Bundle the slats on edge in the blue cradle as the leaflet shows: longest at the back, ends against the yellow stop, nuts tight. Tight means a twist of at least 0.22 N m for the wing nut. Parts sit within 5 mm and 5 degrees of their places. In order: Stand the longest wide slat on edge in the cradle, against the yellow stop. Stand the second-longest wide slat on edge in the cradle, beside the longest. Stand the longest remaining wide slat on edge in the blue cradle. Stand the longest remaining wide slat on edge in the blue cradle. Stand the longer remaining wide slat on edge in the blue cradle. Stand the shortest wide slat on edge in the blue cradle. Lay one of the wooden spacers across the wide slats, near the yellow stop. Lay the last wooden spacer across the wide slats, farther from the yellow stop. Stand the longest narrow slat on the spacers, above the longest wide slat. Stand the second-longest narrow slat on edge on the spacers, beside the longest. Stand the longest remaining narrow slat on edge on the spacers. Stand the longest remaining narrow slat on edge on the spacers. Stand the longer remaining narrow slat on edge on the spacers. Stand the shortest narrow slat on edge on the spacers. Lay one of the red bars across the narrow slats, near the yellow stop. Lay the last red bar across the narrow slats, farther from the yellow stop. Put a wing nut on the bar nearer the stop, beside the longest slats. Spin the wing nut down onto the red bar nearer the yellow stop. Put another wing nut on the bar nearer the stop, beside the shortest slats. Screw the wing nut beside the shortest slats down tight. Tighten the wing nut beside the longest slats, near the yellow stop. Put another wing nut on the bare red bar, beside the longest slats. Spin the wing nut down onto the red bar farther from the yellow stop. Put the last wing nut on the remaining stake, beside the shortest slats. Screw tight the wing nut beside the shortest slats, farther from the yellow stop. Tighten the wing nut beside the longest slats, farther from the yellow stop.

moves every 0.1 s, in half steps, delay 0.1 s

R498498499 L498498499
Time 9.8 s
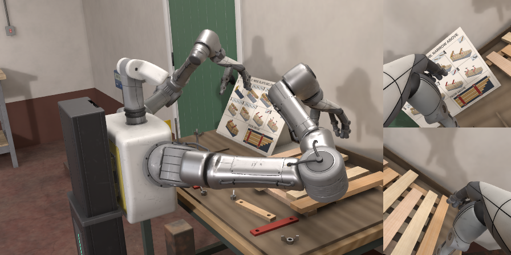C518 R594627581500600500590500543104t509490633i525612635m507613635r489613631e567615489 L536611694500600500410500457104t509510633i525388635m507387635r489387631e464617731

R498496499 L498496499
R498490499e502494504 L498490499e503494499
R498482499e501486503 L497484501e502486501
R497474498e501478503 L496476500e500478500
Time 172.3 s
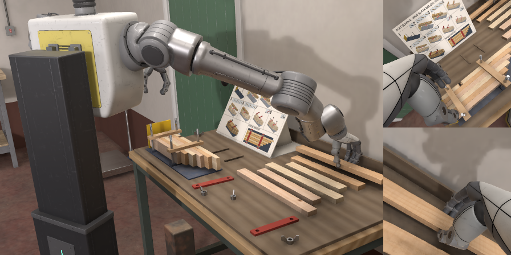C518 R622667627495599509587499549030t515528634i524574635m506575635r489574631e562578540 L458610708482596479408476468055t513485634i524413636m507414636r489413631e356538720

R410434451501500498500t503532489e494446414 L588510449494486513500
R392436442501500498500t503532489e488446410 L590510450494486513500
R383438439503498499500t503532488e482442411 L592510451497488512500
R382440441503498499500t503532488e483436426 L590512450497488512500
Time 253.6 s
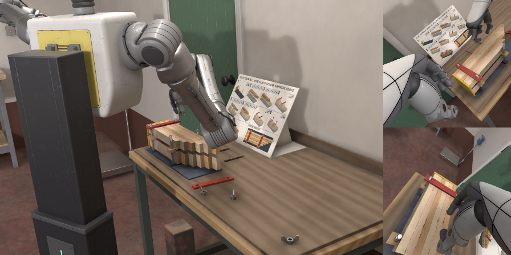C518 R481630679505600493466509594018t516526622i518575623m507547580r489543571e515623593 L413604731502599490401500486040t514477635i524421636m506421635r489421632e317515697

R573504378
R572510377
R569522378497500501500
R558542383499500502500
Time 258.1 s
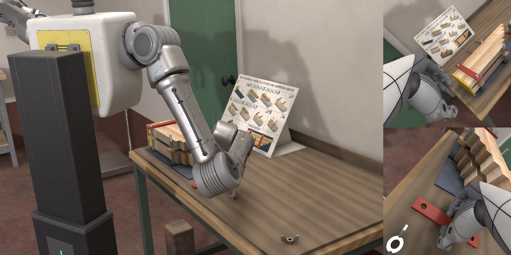C518 R505679623503600492464508593009t517533622i518569622m507547575r489544566e507625520 L413604730502600490401500486040t514477635i524421636m506421635r489421632e318515698

R500494496t501515495m500500497r500501497
R500490496t501515495m500500497r500501497
R501482498t501515495i503486494m500500497r500501497
R500468500t501515495m500500497r500501497
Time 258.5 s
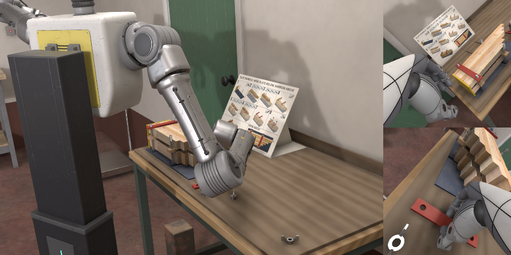C518 R505677622503600492464508593009t517533622i518568623m507547571r489545563e508624519 L414604730502600490401500486040t514477635i524421636m506421635r489421632e318515698

R502452501t501516494m500501497
R511430509t501515494r500501499
R522416521t501515494r500502499
R530406528t501515494m500501499
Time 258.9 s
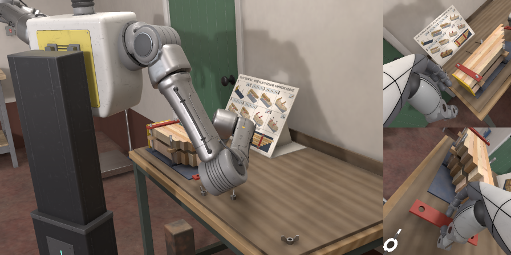C518 R507664625503600492464508593009t517533622i519568623m507548568r489546561e513623522 L413604730502600490401500486040t514477635i524421636m506421635r489421632e318515698

R530402531498500499500t501515494
R532398532t501515494e570482562
R532400532497498501500t501515494
R532400532t501515494
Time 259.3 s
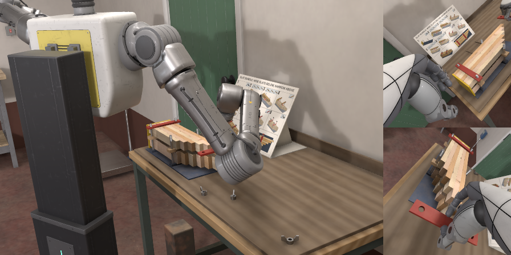C518 R514644632503600491463509593009t517533622i519568623m507549568r489547560e526620534 L414604730502600490401500486040t514477635i524421636m506421635r489421632e318515698

R532400532t501515494
R532400532t501515494
R529400532t501515494
R521402539498498499500t501515494
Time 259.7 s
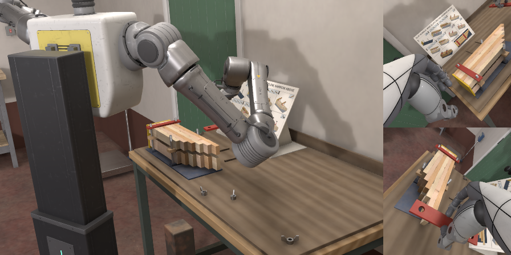C518 R520623639503600491463509592009t517533622i519568623m507549568r489547560e538614549 L414604730502600490401500486040t514477635i524421636m506421635r489421632e318515698

R508404545t501515494
R482414555497498498500t501515494
R459428562496498500500t501515494
R437448564496496500500t502515494
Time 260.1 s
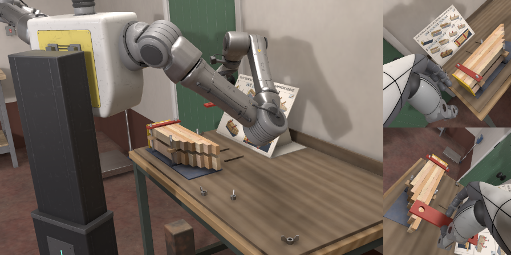C518 R518606650504599489462512592009t517533622i519568623m507549568r489547560e546606571 L414604730501600490401500486040t514477635i524421636m506421635r489421632e317515697

R422468565497496498500t502515494e474496618
R413484561498496499500t502515494e436522618
R409496556497496501500t502515494e413536610
R411510553498496499500e414532590
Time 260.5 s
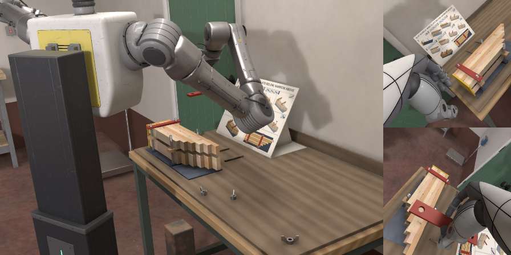C518 R501603663504599486459515590009t517533622i520568623m507549568r489547560e535608594 L413604731501600490401500486040t514477635i524421636m506421635r489421632e317515697

R414526550497496498500e426526567
R429552543e442526530
R444574533500498500500e453532499
R464592520500498500500
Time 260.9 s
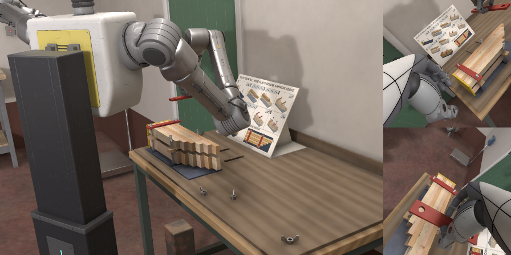C518 R485613673506598483457518589009t517533622i520568623m507549568r489547560e522614602 L413604731502599490401500486040t514477635i524421636m506421635r489421632e317515697

R478600510
R487600506
R489594503
R493574500
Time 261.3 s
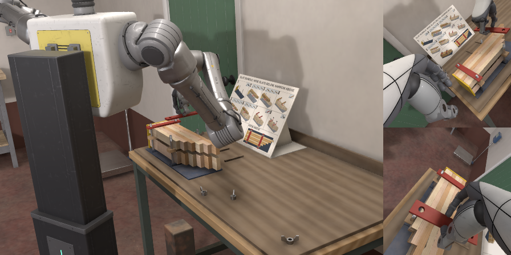C518 R481633676506598482457519588009t517533622i520568623m507549568r489547560e517621595 L414604730502600490401500486040t514477635i524421636m506421635r489421632e317515697

R497550498
R502524497
R503508495
hold
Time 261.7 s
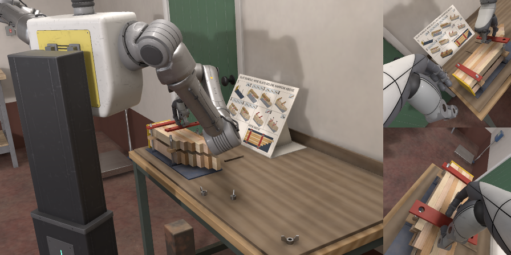C518 R480640676506598483457518588009t517533622i520568623m507549568r489547560e515624591 L413604731502599490401500486040t514477635i524421636m506421635r489421632e317515697

hold
hold
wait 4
R502502497503502499500
R502508497503504499500
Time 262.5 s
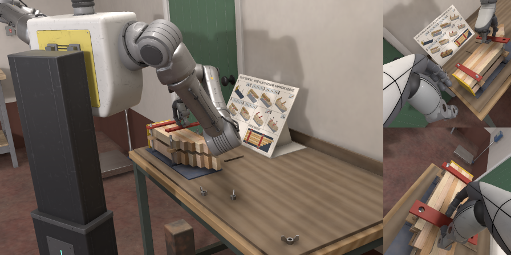C518 R481640676506598483457518589009t517533622i520568623m507549568r489547560e515624590 L413604731502599490401500486040t514477635i524421636m506421635r489421632e317515697

R501512494504504498500
R500512496506504499500
R500506496
hold
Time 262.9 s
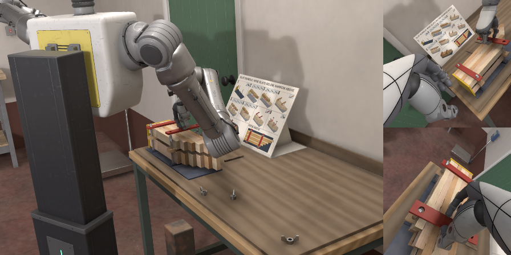C518 R481643676506599486460515590009t517533622i520568623m507549568r489547560e514625587 L413604731502599490401500486040t514477635i524421636m506421635r489421632e317515697

R499498497500502500500
hold
R499498497500500500500
hold
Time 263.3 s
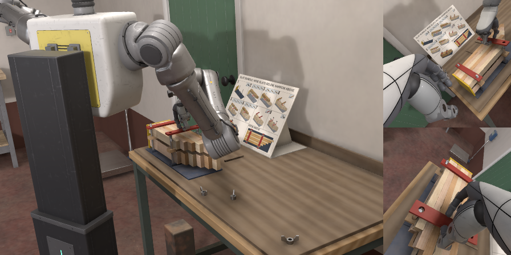C518 R481643676506599486460515591009t517533622i520568623m507549568r489547560e514626587 L413604731502599490401500486040t514477635i524421636m506421635r489421632e318515698

R502504497
R501510498
R499516497
R499516497
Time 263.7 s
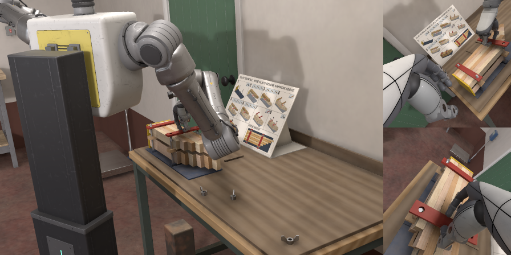C518 R481646676506599486460515590009t517533622i520568623m507549568r489547560e513626586 L413604731502599490401500486040t514477635i524421636m506421635r489421632e317515697

R500518496
R499518497
R499510497
hold
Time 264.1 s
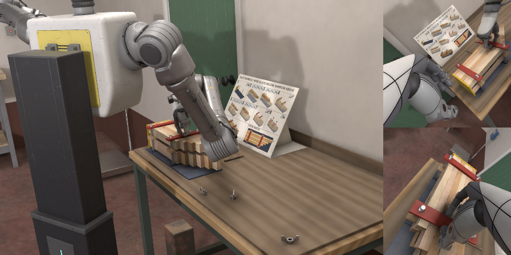C518 R481649676506599486460516590009t517533622i520568623m507549568r489547560e513627585 L413604731502600490401500486040t514477635i524421636m506421635r489421632e317515697

hold
Rt502508497i500493497
Rt500501500i500499500
Rt500499500i500501500
R502492497t500499500
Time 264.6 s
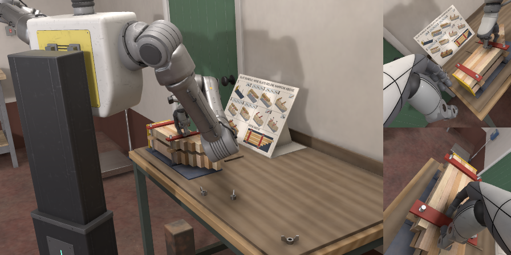C518 R481649676506599486460515590010t517532622i519569623m507549568r489547560e513627585 L413604731502599490401500486040t514477635i524421636m506421635r489421632e318515698

R502476497t500498500i500501500
R502458497i500501500
R499436497t499494500i499505500m500499504r500498503
R499424497t498492500i498509501m500498507r500497507
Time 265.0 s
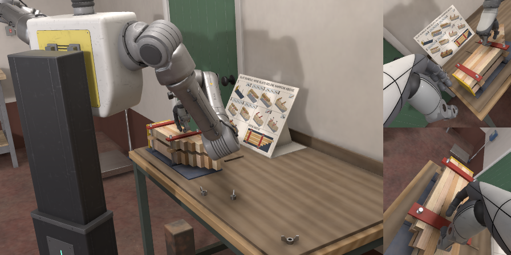C518 R481642675506599486460515591013t516530622i519571623m507548568r489547560e514625588 L413604730502600490401500486040t514477635i524421636m506421635r489421632e318515698

R499432497m500498508r500497507
R499452497m500499508r500498507
R501474498r500499505
Rm500501504
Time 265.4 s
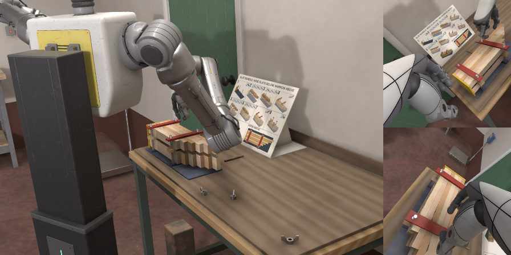C518 R481631675506599486460515590023t515523622i517579624m507546578r489543569e516622593 L413604731502599490401500486040t514477635i524421636m506421635r489421632e318515698

hold
hold
B502504500
B508515500
B515527499
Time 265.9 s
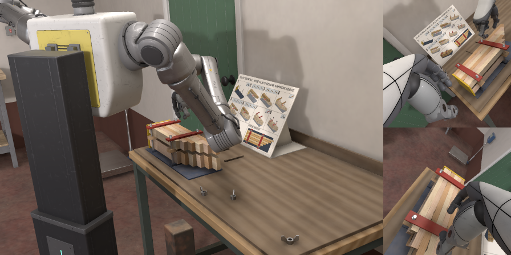C518 R480631676506599486460515590024t515523622i517579624m507547580r489543571e514622596 L413604731501600490401500486040t514477635i524421636m506421635r489421632e316515700

B520534499
B519533499
L496500502 B513523500
hold
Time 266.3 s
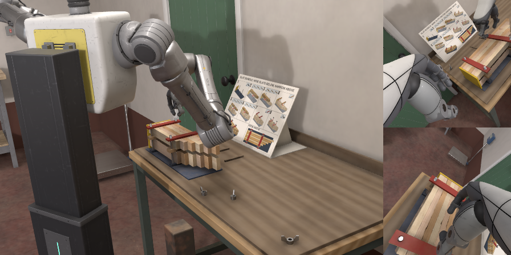C518 R473632691506599485460516590024t515523622i517579624m507547580r489543571e508622609 L406605747502599490401500486040t514477635i524421636m506421635r489421632e310515713

hold
R508494479
hold
hold
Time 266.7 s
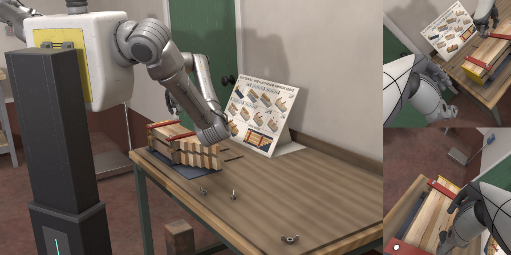C518 R474631689506599487460515591024t515523622i517579624m507547580r489543571e508622608 L407603744501600491401500486040t514477635i524421636m506421635r489421632e310515713

hold
hold
hold
hold
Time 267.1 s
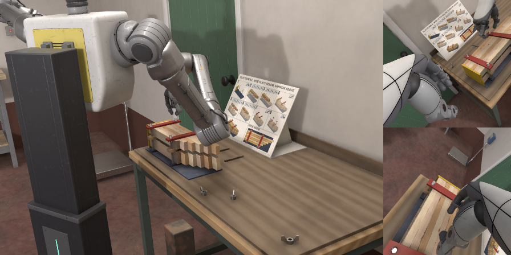C518 R472631692506599486460516590024t515523622i517579624m507547580r489543571e508622609 L405604747502599490401500486040t514477635i524421636m506421635r489421632e310515713

hold
hold
hold
R497498498501498503500
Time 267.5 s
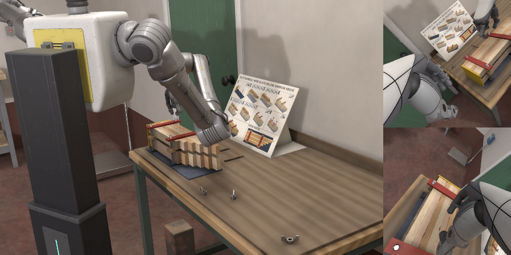C518 R473631690506599486460515591024t515523622i517579624m507547580r489543571e508622609 L406604746502600490401500486040t514477635i524421636m506421635r489421632e310515713

R493498493502494504500
R490498486505490508500
R486496484507488511500e505504484
R483496482508486514500e508504479
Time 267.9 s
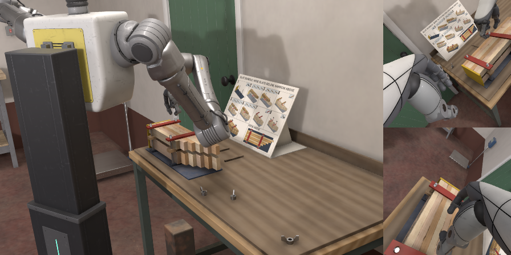C518 R471631690503599488455512589024t515523622i517579624m507547580r489543571e508623606 L406604746502599490401500486040t514477635i524421636m506421635r489421632e310515713

R478494482508484517500e507504478
R476490478511482521500e504508472
R474484474513482525500e505510465
R473480471515482528500e504510460
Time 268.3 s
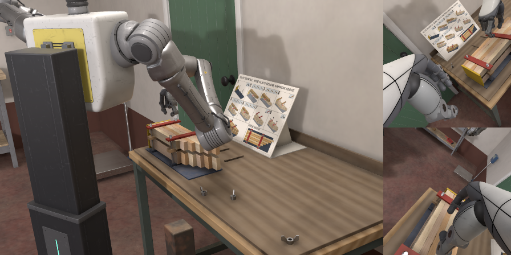C518 R466629686491599495444499583024t515523622i517579624m507547580r489543571e509625600 L406604746502599490401500486040t514477635i524421636m506421635r489421632e310515713

R474474470518482532500e504510455
R475466468520482536500e503510453
R477460465522484540500e504510448
R483450463524486541500e503510443
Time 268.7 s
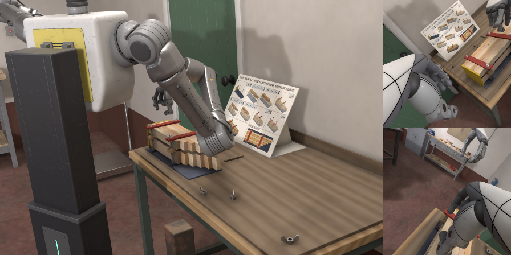C518 R459623681469595505437475573024t515523622i517579624m507547580r489543571e510627590 L406604746502599490401500486040t514477635i524421636m506421635r489421632e310515713

R490442463526490545500e502508440
R499434464526496549500e500506436
R512428465527502552500e498506431
R529424469526508554500e498502428
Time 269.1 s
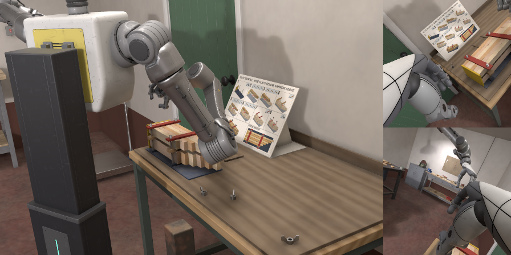C518 R456610674440578519446443563024t515523622i517579624m507547580r489543571e511628577 L406604746502599490401500486040t514477635i524421636m506421635r489421632e310515713

R546424472525516555500e497500425
R563426478522522556500e494498423
R583436481517530555500e492496422
R603448486510536556500e491492419
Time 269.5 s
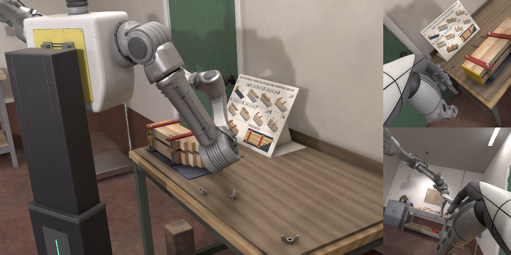C518 R466592670420546539480419555024t515523622i517579624m507547580r489543571e511627560 L406604746502599490401500486040t514477635i524421636m506421635r489421632e310515713

R619466487503542556500e490488418
R632486488495546553500e487484419
R642514487487550551500e485480418
R646544485477552549500e487476419
